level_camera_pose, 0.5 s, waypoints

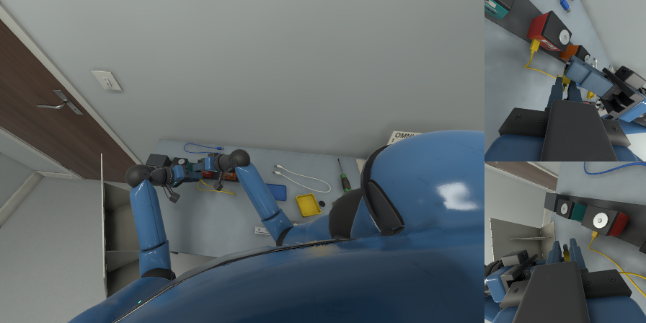R -186 627 382, -79 58 20, 61 71 36, 19. L -185 634 343, 61 70 37, 72 -68 11, 14. Base. Head -22 56. Camera 1580, 0 83 55, 100 0 0
R453657345421558520561571536019 L454658336561570537572432511014 B500500500 E500500

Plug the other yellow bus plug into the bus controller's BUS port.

R459653344422558521562570535023 L452659336557573537575435512000
